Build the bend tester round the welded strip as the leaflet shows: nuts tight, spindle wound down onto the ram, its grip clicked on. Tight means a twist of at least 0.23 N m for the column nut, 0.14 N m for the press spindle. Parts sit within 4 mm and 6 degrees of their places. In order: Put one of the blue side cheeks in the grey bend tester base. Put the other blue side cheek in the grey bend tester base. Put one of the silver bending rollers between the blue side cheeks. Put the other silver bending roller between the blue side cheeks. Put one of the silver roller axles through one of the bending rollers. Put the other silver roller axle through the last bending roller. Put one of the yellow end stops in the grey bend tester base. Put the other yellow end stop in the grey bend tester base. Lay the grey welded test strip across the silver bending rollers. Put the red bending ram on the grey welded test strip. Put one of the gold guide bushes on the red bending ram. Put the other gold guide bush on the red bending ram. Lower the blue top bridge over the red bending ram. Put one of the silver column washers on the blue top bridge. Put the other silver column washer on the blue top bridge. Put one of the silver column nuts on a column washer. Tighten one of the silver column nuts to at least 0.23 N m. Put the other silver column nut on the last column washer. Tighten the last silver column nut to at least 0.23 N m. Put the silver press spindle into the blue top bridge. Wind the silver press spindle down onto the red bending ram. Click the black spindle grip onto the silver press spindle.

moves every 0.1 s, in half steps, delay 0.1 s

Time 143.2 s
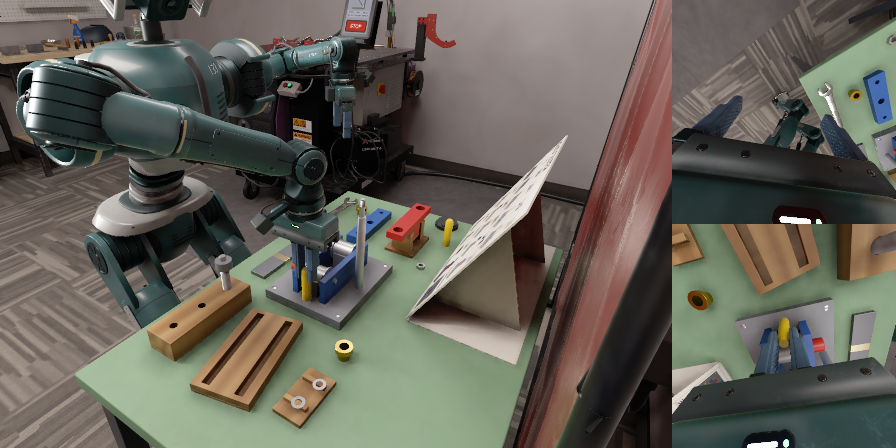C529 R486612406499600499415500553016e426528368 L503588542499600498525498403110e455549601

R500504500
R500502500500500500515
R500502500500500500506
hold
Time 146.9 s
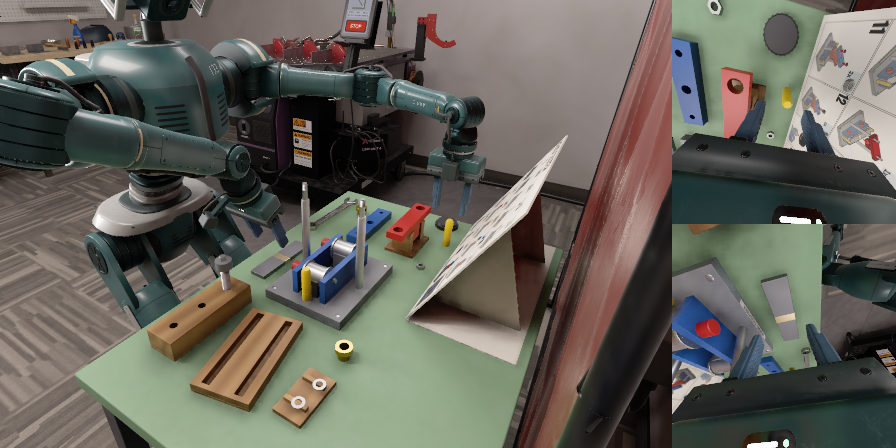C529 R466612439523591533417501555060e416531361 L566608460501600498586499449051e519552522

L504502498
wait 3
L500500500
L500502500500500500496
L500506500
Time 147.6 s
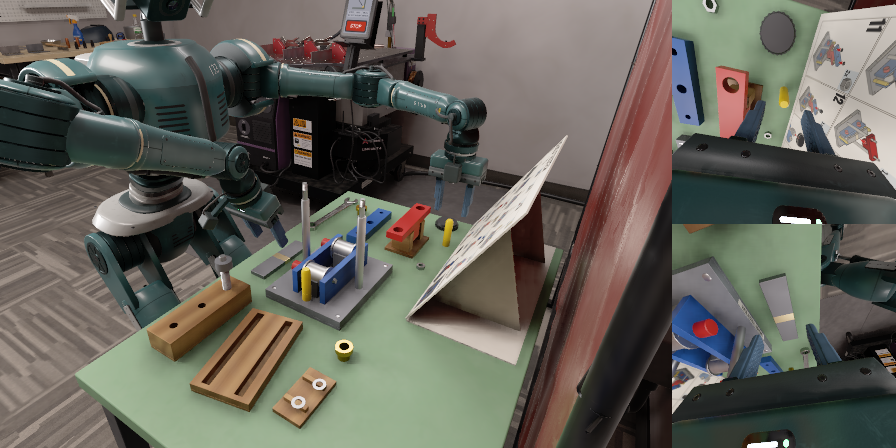C529 R466612439523591534417501555060e416531361 L566608459501600498586498449051e519552522

L500514500500500500490
L500522500
L500528500500500500485
L500528500
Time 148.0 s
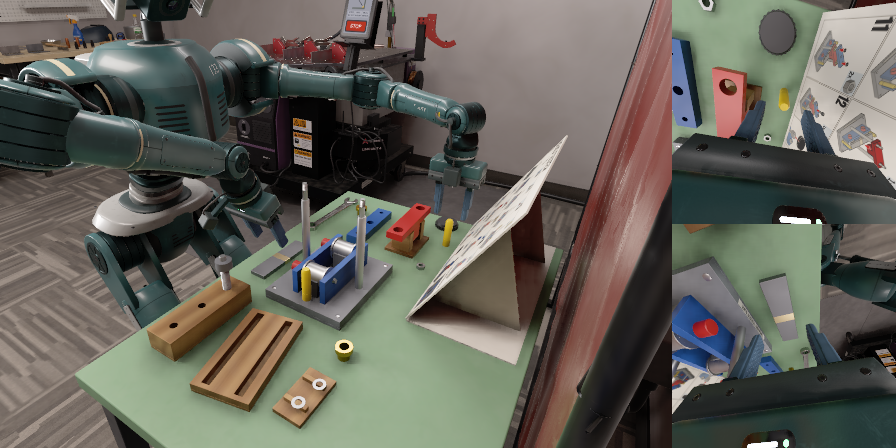C529 R466612439523591534417501555060e416531361 L566612459501600498586498449049e519554522

L502526500500500500488
L502520500
L500516500
L500508502
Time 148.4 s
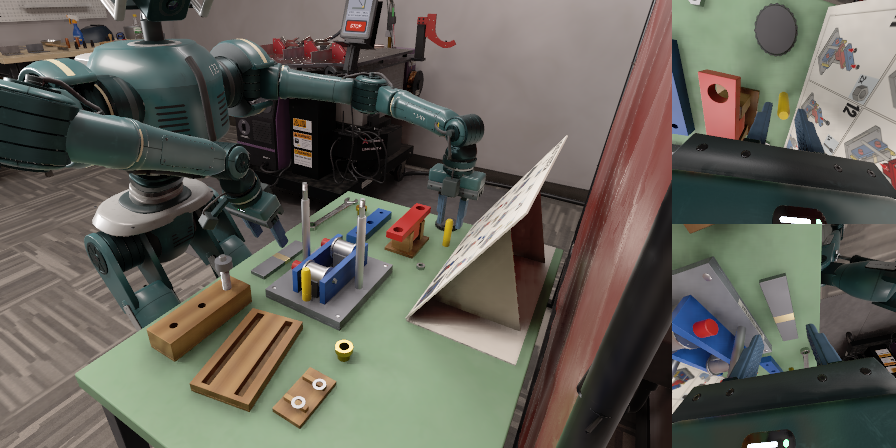C529 R466612439523591534417501555060e416531361 L567617459501600498586498449032e519556521

L500504502
L500502500
hold
hold
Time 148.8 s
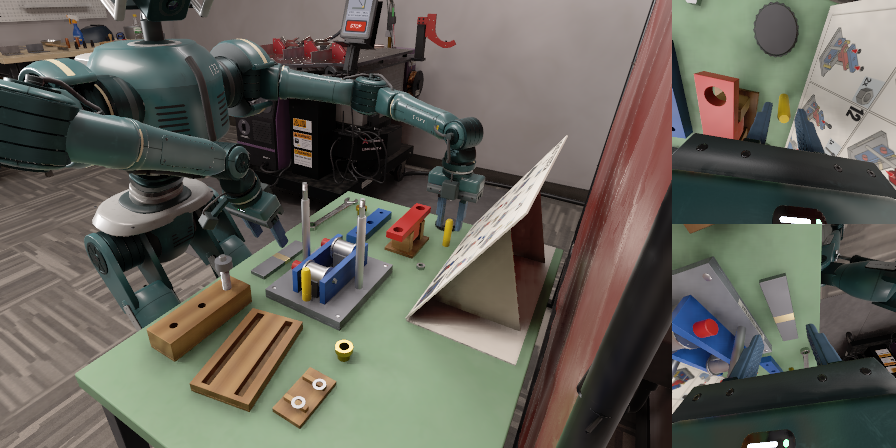C529 R466612439523591534417501555060e416531361 L567618459501600498586498449032e519556521

hold
L500500500500500500467
hold
hold
hold
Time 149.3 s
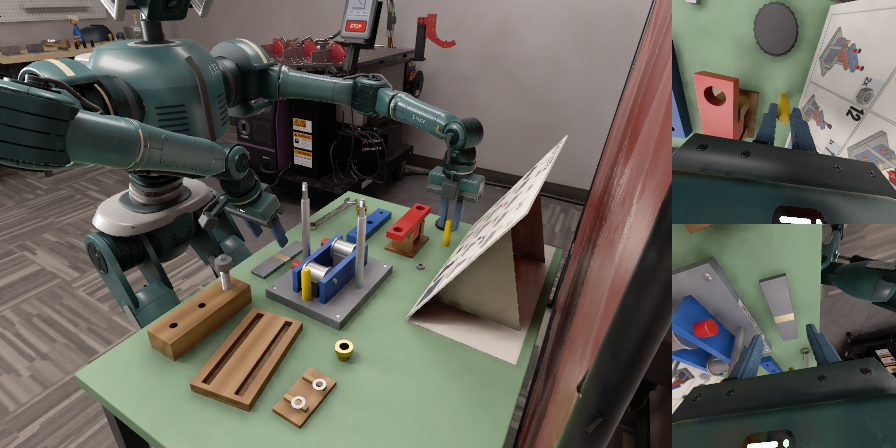C529 R466612439523591534417501555060e416531361 L567618459501600498586498449016e519556521

hold
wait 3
L500490500
L498478500
L496464500
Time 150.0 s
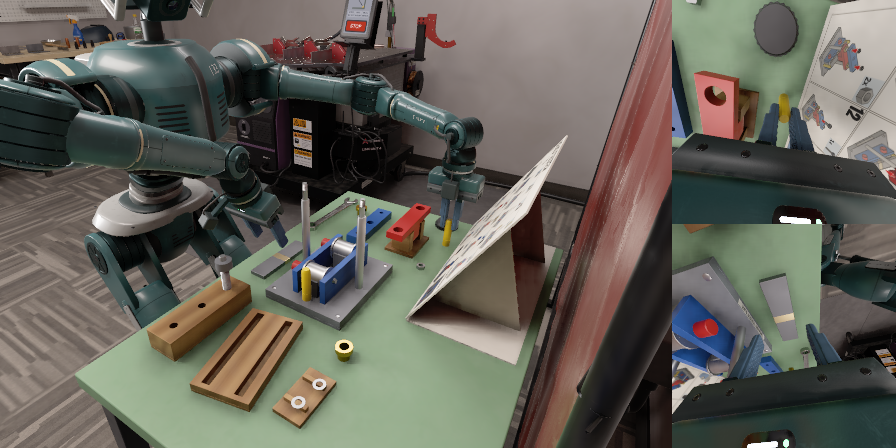C529 R466612439523591534417501555060e416531361 L567617459501600498586498449015e519555522

L496452500
L494442498
L492438496
L484446495
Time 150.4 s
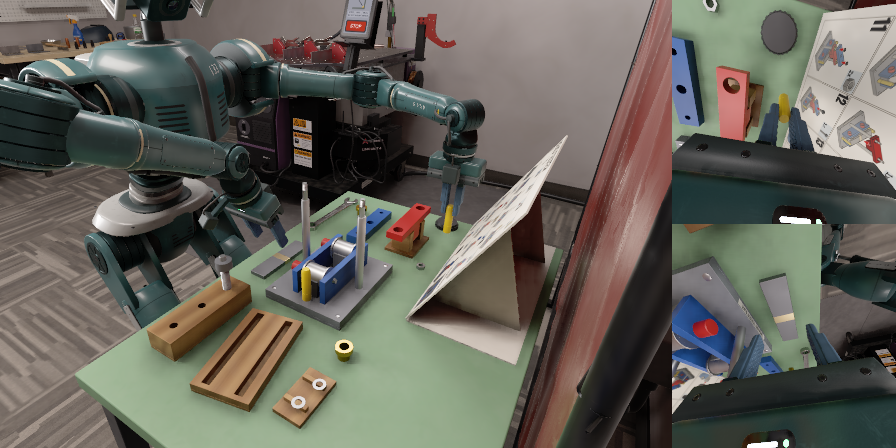C529 R466612439523591534417501555060e416531361 L566607459501600498586498449015e519551523

L474458491e500476508
L461472488
R500502500 L451486484
L443494481
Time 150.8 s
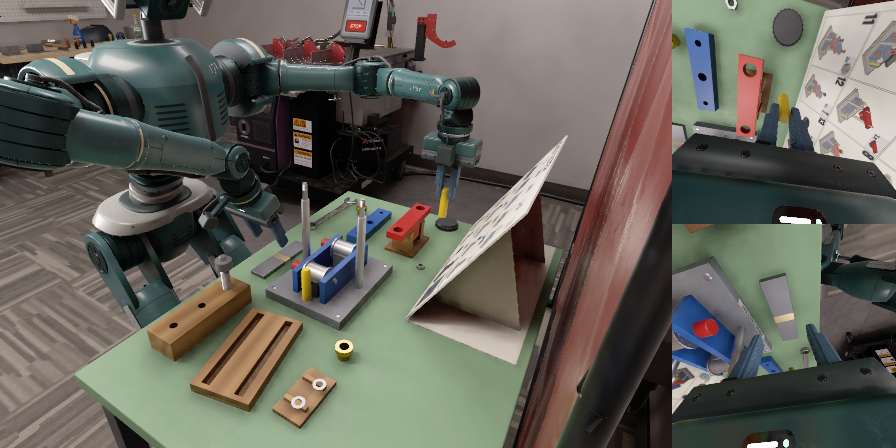C529 R466612439523591534417501555060e416531361 L558597457501600498586498449015e519546525

L439498479
L435500479
L435500479
L437500479
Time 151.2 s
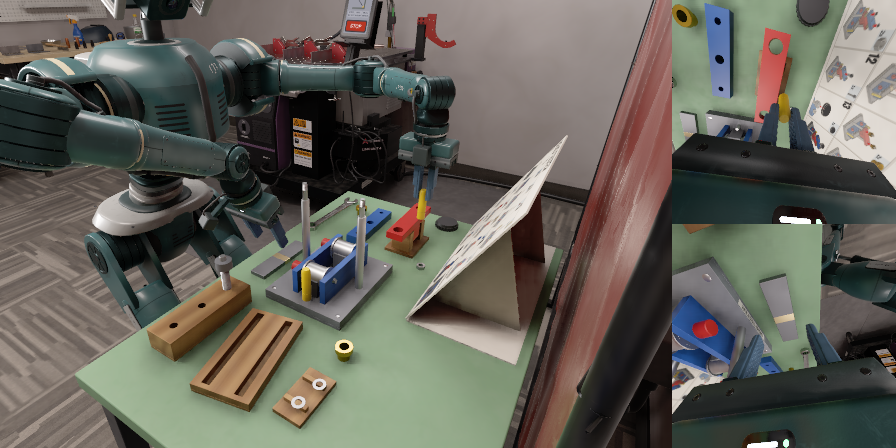C529 R466612439523591534417501555060e416531361 L545597452501600498586498449015e519547525

L437500479
L437500481
L437500479
L437500479
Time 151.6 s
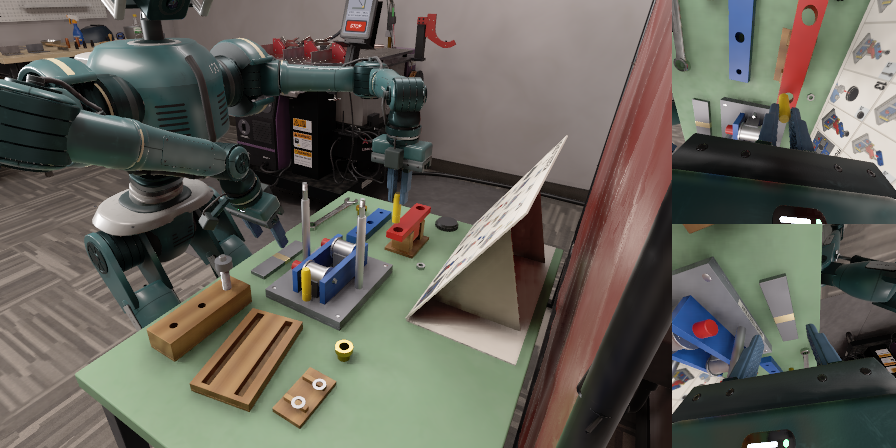C529 R466612439523591534417501555060e416531361 L531597448501600498586498449015e519547523

L437502479
L439506479
L445510478
L461520482
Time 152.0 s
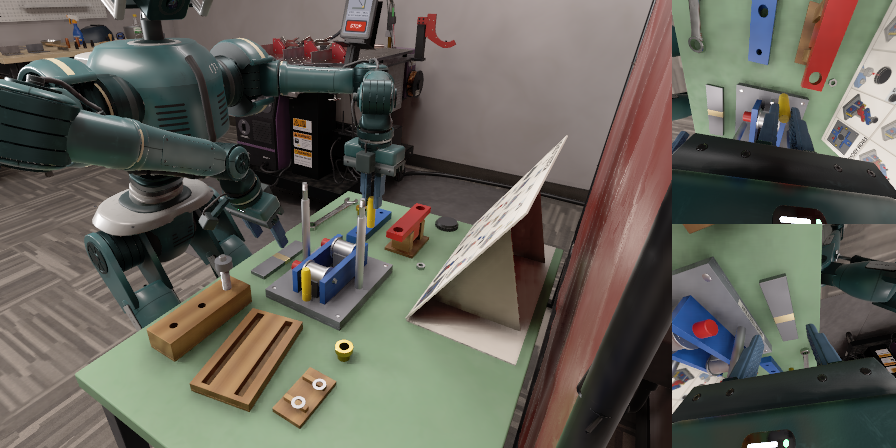C529 R466612439523591534417501555060e416531361 L517598443501600498586498449015e519548518

L477528483
L485526487
L492520490e500502494
L496512494
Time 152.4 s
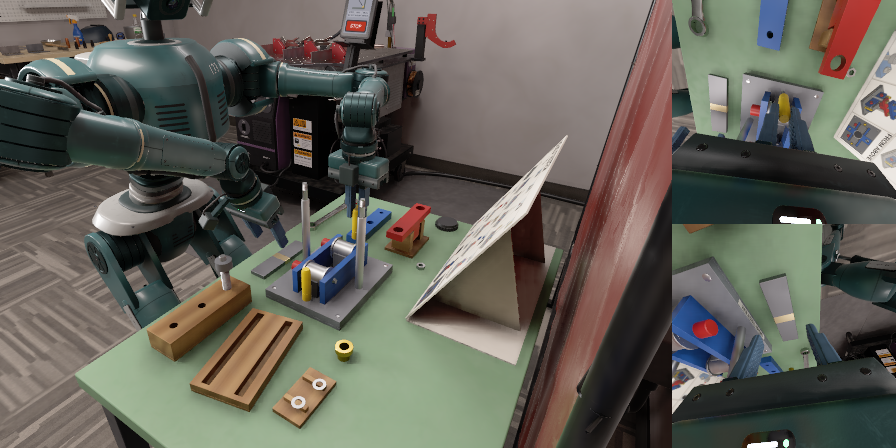C529 R466612439523591534417501555060e416531361 L512603440501600499586499449015e519550515

L498504494
hold
L500502500
hold
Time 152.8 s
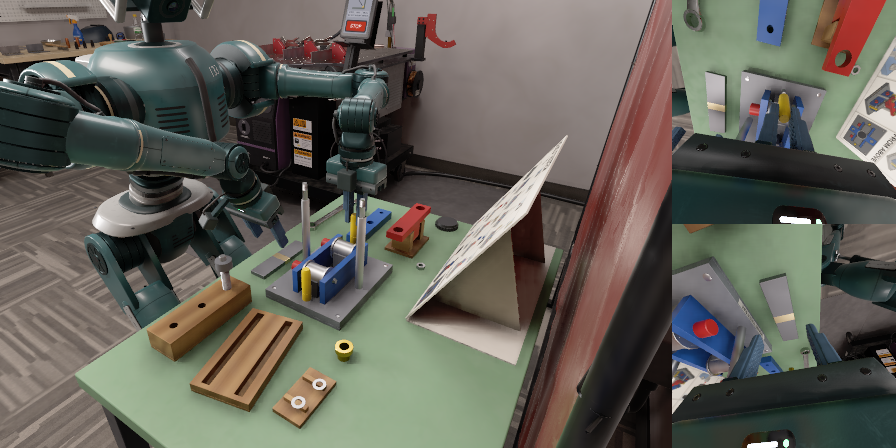C529 R466612439523591534417501555060e416531361 L511604439501600498586498449015e519550514

L500500500
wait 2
L500502500
L500504500
L500510498
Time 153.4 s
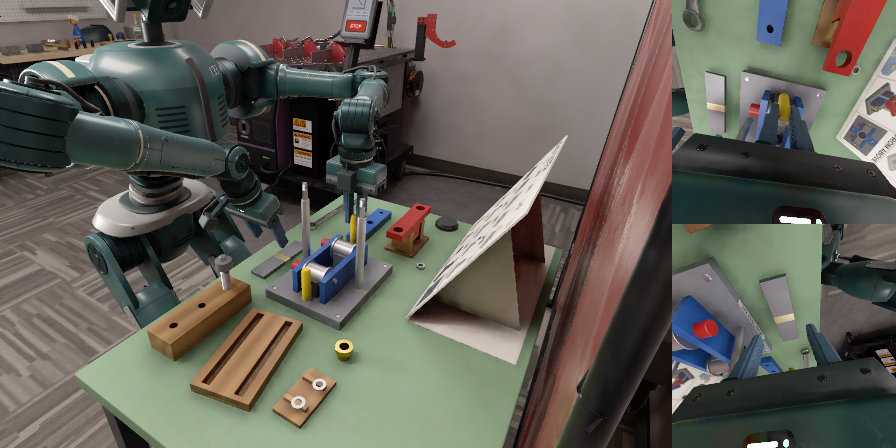C529 R466612439523591534417501555060e416531361 L511605439501600498586498449015e519550515

L500512498
L500516500
L500516500
L500516500
